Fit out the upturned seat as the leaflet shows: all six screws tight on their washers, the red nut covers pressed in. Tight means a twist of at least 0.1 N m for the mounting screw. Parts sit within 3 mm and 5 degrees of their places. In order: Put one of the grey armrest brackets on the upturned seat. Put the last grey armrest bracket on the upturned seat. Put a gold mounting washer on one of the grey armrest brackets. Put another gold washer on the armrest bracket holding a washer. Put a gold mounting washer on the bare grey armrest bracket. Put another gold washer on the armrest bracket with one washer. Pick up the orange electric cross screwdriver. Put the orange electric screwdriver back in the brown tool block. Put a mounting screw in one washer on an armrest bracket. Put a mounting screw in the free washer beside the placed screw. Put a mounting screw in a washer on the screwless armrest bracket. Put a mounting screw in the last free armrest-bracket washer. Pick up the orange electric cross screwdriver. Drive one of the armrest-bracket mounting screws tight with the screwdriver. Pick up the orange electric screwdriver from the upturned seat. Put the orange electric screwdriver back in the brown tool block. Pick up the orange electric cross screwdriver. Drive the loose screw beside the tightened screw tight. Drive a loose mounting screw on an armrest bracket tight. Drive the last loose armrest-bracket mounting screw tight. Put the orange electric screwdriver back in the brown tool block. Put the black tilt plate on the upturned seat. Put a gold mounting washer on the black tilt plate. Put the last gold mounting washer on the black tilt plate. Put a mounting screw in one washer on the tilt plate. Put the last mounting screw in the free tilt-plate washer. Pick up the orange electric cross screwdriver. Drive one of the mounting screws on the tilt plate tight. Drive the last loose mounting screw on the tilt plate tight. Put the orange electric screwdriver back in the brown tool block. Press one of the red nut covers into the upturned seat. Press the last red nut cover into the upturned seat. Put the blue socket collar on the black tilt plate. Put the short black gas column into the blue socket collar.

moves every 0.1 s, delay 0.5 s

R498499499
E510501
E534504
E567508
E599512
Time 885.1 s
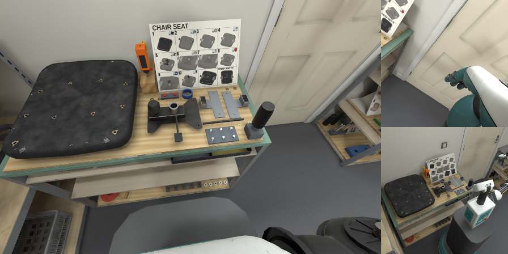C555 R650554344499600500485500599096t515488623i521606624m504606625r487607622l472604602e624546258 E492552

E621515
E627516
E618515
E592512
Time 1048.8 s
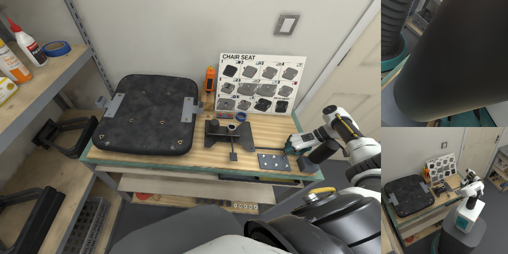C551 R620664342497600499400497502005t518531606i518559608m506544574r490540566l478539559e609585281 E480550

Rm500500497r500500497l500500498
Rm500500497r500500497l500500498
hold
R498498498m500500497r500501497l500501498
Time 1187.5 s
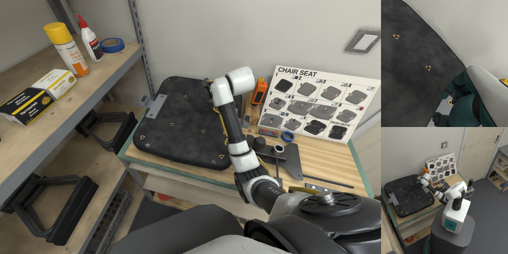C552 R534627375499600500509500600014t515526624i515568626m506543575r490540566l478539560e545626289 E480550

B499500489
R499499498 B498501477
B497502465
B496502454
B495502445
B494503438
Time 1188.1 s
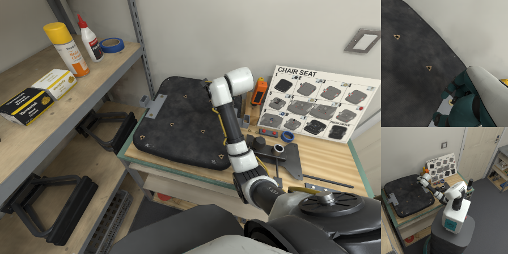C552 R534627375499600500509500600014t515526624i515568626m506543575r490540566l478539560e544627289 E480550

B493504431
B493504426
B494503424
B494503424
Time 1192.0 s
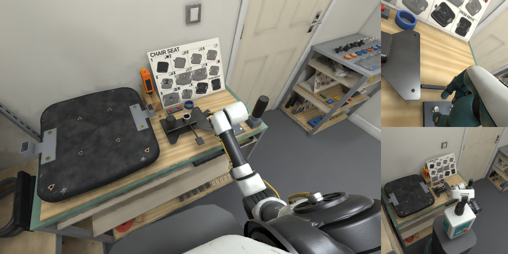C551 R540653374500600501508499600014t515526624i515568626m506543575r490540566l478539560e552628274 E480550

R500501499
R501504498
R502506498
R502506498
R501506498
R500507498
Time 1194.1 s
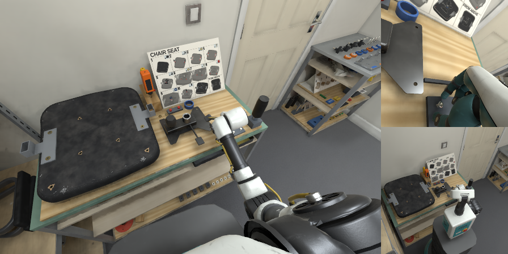C551 R541659374500600501508499600014t515526624i515568626m506543575r490540566l478539560e553629272 E480550

Rt500505500i501493500
Rt501505500i501494500
Rt500505500i500493500
Rt500503500i500497500
Rt500504499i501494498m500500499r500500499
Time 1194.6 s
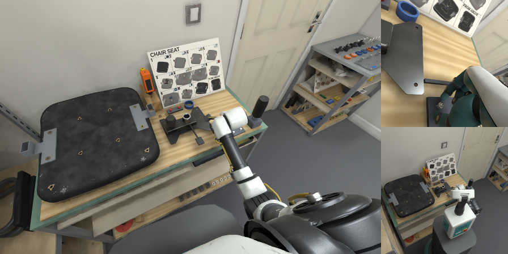C551 R541659374500600501508499600008t515530625i515564626m506543575r490540566l478539560e553629272 E480550

Rt501508497i502490496m500500497r500500497l501500498
Rt501510496i502488495
Rt501512496i502488496m500500497r500500497l501500497
Rm500500497r500500497
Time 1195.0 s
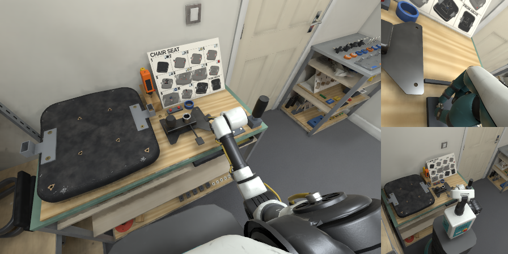C551 R541659374500600501508499600001t515535625i516558627m506543575r490540566l478539560e553629272 E480550

Rm500500497r500500497l501500498
Rm500500497r500500497l500500498
hold
Rm500500497r500501497l500500498
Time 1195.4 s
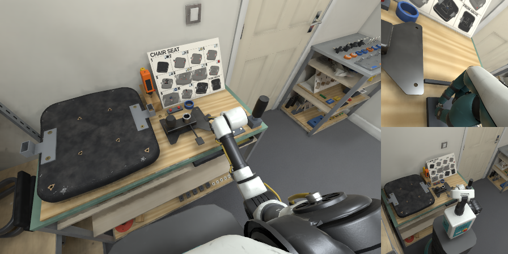C551 R541659374500600501508499600000t515535624i516556626m506543572r490540564l479539558e553629272 E480550

R499497499
R499495499m500500497r500501497l500501498
R499492499
R500491498t502510497m500501497r500501498l500501498
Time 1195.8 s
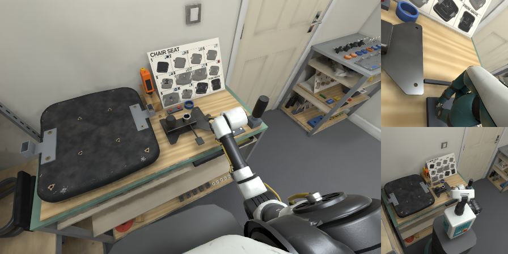C551 R541659374500600501508499600000t515536624i517557626m506544568r490540560l479540555e553629272 E480550

R500489498
R499488499
R499486500t501506498m500501499r499501499l500501499
R499499499t500501501i500500501m500499511r500498510l500498508
Rr500498510
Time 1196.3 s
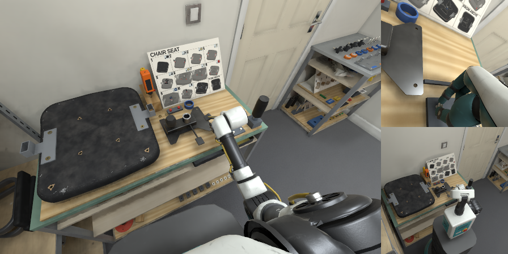C551 R541658374500600501508499600000t515536624i517556626m506544565r490541557l479540553e553629272 E480550

Rt500502501
Rt500501500
Rt500506498i500493498m500500499r500501500l501500500
Rt501509496i501489496m500500497r500500497l501501498
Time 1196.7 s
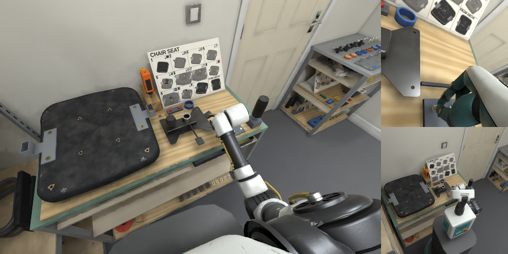C551 R541654374500600501508499600000t515540623i517551624m506545563r490542556l478541551e554628273 E480550

Rt501506498i501493498m500500498r500500498l501500498
Rt501496500i500505500m500500501r499500500l500500499
Rt500488500i498516501r500500502l500500502
Rt500487500i498516500m500500502r500500502l500500502
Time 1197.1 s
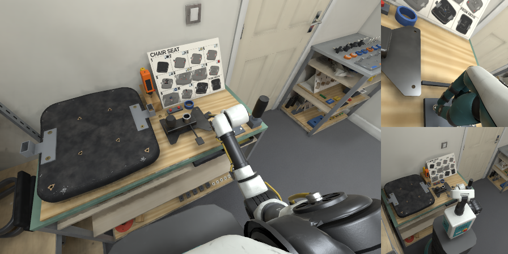C551 R541655373500600501508499600000t515540625i517553626m506544574r490540566l478539559e553629273 E480550

hold
Rm500500501
hold
hold
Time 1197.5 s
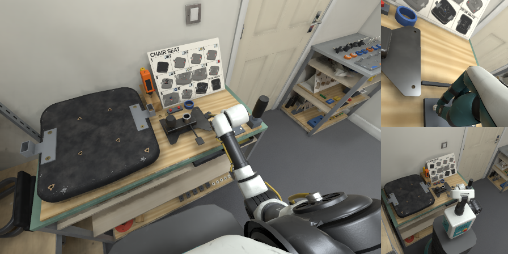C551 R541655373500600501508499600000t515540624i517551626m506543572r490540564l479539557e553629273 E480550

hold
hold
hold
R499501500
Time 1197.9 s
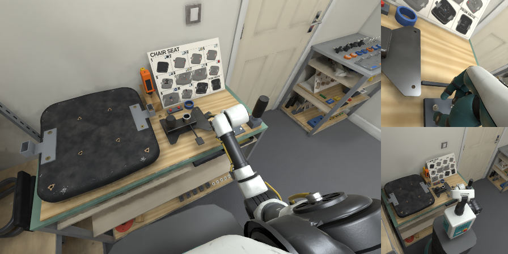C551 R541655373500600501508499600013t515527624i515567626m506544574r490540566l479539559e554629273 E480550

R499504501
R499506501
R500506500
R499505500
R499503500
hold
R499499499
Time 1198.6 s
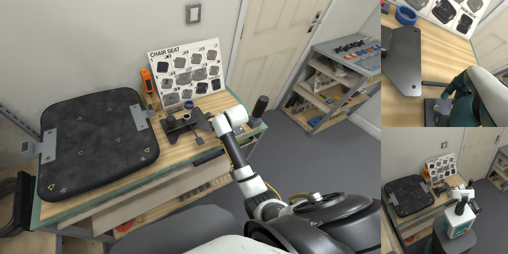C551 R541656374500600501508499600013t515527624i515567626m506544574r490540566l479539559e553629273 E480550

hold
hold
hold
Rt500505500i500494500
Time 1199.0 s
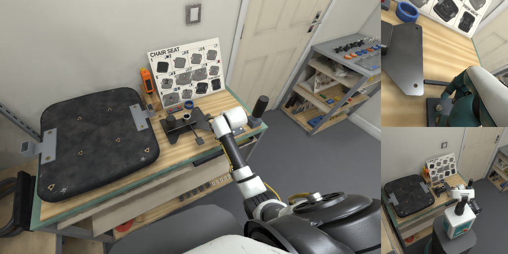C551 R541659374500600501508499600013t515527624i515567626m506544574r490540566l479539559e553629272 E480550

hold
Ri500494500
Rt500504500i501494500
Rt500503500i501494500
Rt500504500i501494500
Rt500504500i501494499
Rt500501500i500497499
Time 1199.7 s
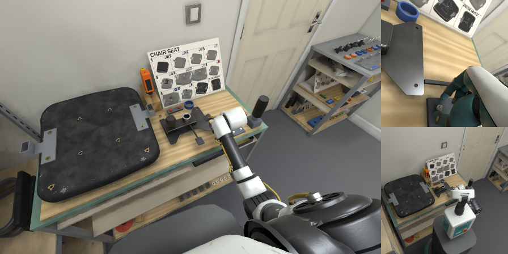C551 R541659374500600501508499600008t515530624i515563626m506544574r490540566l479539559e553629272 E480550

Rt501503499i501494498m500500498r500500499l500500499
Rm500500497r500500497l500500498
Rt501506498i501494498m500500497l500500497
Rm500500497r500500497
